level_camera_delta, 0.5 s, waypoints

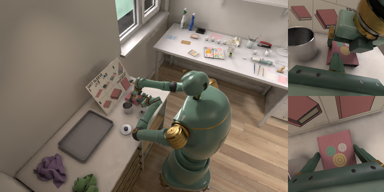R -98 1161 1003, -33 94 11, 47 6 88, 105. L -56 1142 942, -72 49 49, 56 -1 83, 0. Base. Camera 1187, 0 76 66, 100 0 0

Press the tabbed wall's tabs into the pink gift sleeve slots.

R500503501504500498499 L500504500
